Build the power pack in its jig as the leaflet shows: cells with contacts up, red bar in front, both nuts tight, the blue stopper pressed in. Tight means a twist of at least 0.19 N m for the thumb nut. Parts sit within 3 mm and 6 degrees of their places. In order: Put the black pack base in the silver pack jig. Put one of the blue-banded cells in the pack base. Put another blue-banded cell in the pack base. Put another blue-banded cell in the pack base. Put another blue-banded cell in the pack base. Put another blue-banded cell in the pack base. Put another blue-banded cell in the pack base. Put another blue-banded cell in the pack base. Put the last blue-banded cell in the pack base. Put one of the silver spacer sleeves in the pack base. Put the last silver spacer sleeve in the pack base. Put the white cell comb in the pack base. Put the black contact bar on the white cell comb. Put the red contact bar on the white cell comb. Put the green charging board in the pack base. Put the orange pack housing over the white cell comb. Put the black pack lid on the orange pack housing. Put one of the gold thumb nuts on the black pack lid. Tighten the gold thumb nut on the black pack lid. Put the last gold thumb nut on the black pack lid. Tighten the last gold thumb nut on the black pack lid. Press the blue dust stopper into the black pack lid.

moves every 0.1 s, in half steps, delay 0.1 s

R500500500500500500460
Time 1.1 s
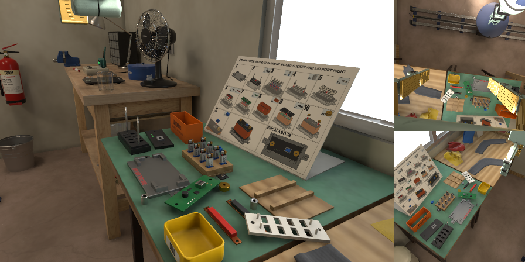C520 R465492325502600498454503589176e365349333

R500504504500496500460
R502510512500490500460
R504516525500482500460
R506522533500474500468
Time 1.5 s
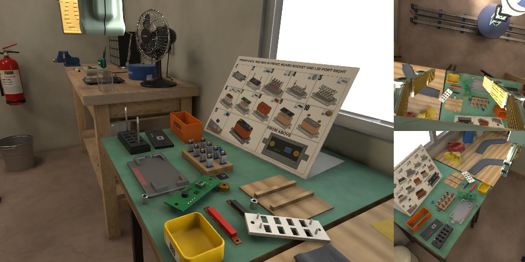C520 R466494326502600498450503586145e366349334

R507526539500468500500
R509530543500464500500
R510532544500464500500
R510532544502464499500
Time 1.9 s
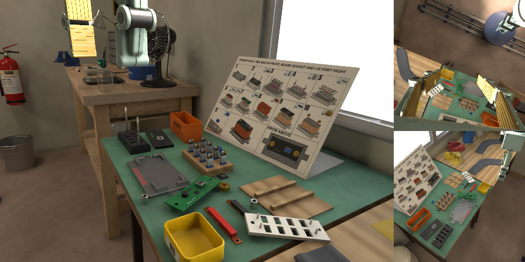C520 R467500334502600498430503572120e369352337

R513530545502464499500
R512528544502464499500
R511530546502464499500
R510532544502464499500
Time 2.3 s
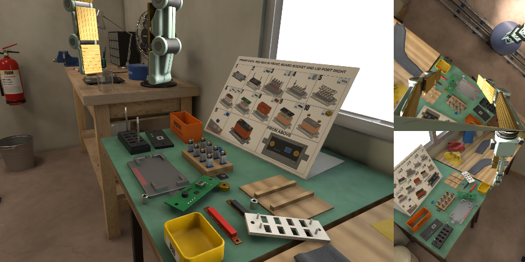C520 R469506344502600499413503550120e374355342

R508530545501464497500
R510532544501464497500
R509532543502464499500
R510532544502464499500
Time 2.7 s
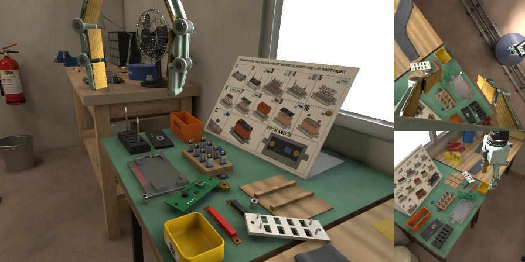C520 R471513353503600499403503525120e378358347

R510530544502464499500
R510530544502464499500
R510534544502464499500
R507532544502464499500
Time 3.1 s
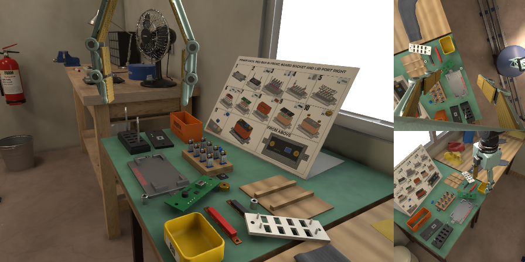C520 R474520362502600500400502498120e383362352

R507528544502464499500
R509530543502464499500
R508528541501466497500
R507526539501468497500
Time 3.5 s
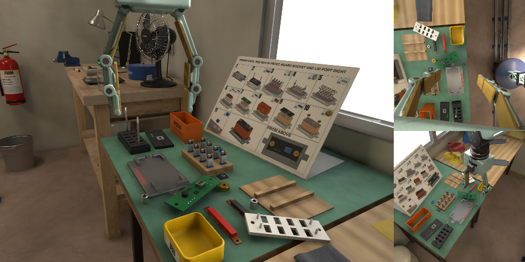C520 R476526370502600501404502471120e387367357

R505522531502474499500
R504516520502482499500
R502508512502490499500
hold
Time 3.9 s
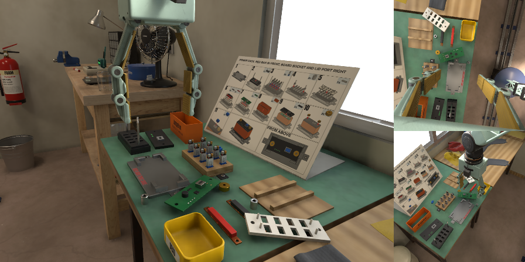C520 R477530376502600502411503455120e390370361

hold
hold
R501502502500500500480
R495508512
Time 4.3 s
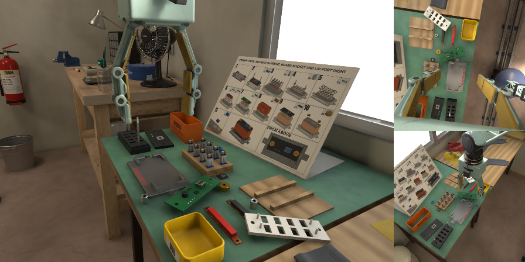C520 R477530376502600502411503454120e390370362

R489514526
R481524542
R476532553
R470538563
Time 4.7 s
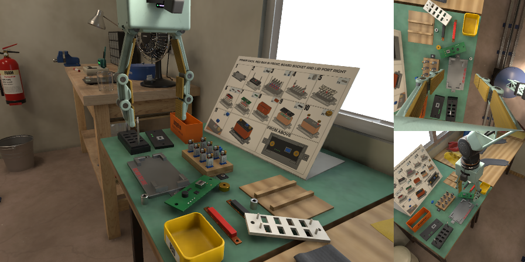C520 R474534383502600502411503454100e391371365

R467540570
R466540572
R466540572502498499500
R471536565
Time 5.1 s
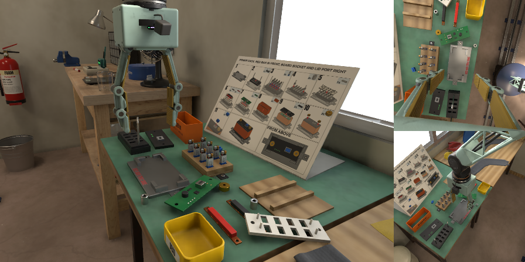C520 R467543398502600501411503454100e391373374

R476532556
R481524542
R486514528
R493506513
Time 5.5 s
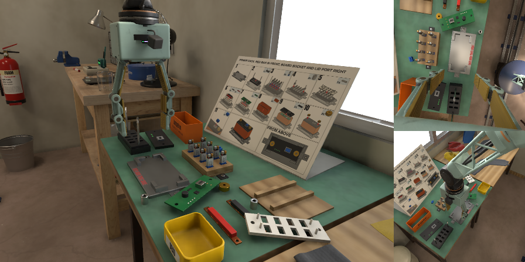C520 R463549408503600501412503453100e391376383

hold
hold
hold
R494504514501500502480
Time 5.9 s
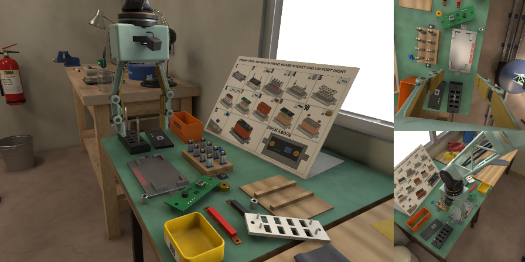C520 R462550409503600502412503453100e391377384

R486510533
R474516553
R467518565
R463524579499498498500
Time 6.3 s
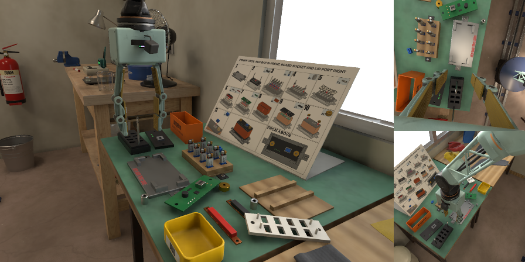C520 R458552417502600502412503453080e391378388

R461530584
R462530577
R465524566
R474516550
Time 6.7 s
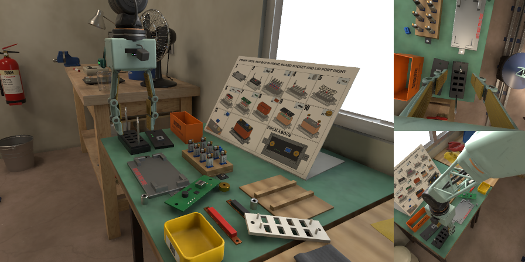C520 R450558434503600500412503453080e388381400

R481510533
R491504516
hold
hold
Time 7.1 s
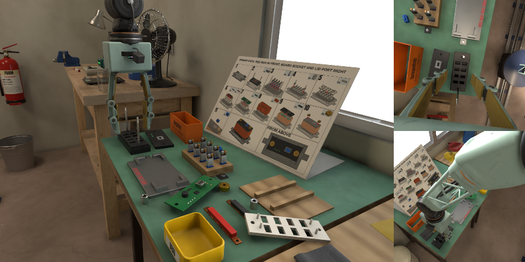C520 R447560440503600501412503452080e386382406

hold
R501512497503498501492
R502524495
R503530494
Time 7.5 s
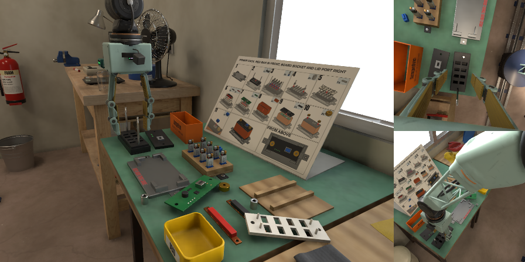C520 R447561440502600502412503452079e387383405

R502528495500500500500
R502524495
R502522495
R500514496
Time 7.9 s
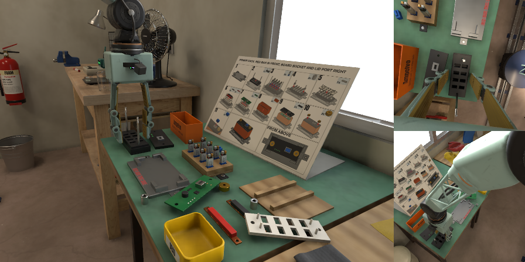C520 R448567438502600502412503452072e390386406

hold
hold
hold
R500500500500500500478
hold
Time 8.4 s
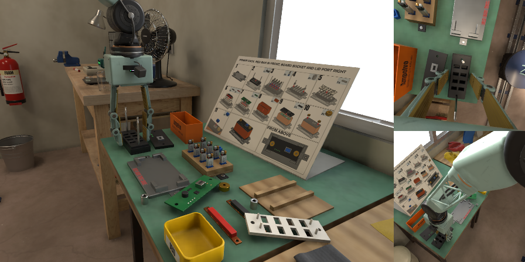C520 R448568438502600502412503452072e391387406

hold
hold
hold
hold
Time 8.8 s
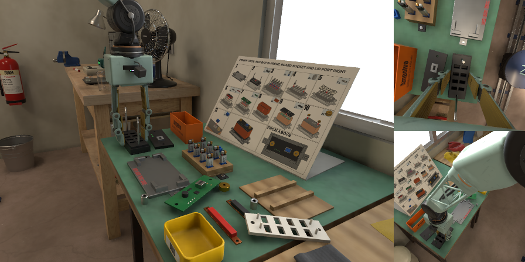C520 R448568438502600502412503452059e391387406

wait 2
R500482500
R504466498
R509458486
R517464468
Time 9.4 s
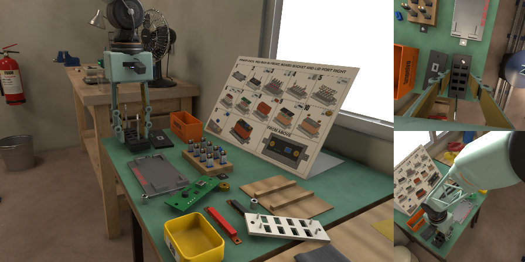C520 R448565438503600502412503452059e389385405

R531476443
R542486421
R550500412500502500500
R551500409
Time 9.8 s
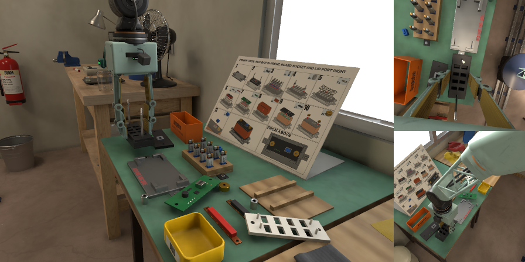C520 R454559427502600503412503452059e391382396

R552498411497502499500
R552498411497502499500
R552498411
R549498413498502496500
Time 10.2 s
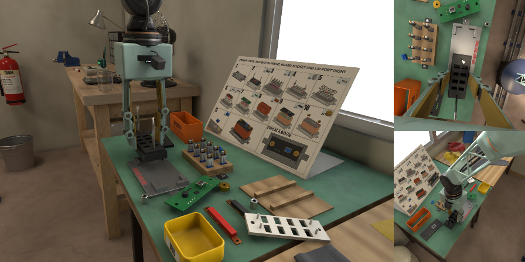C520 R465559408501600503412503453059e397383384

R541500428
R531504447
R517514473
R506520490
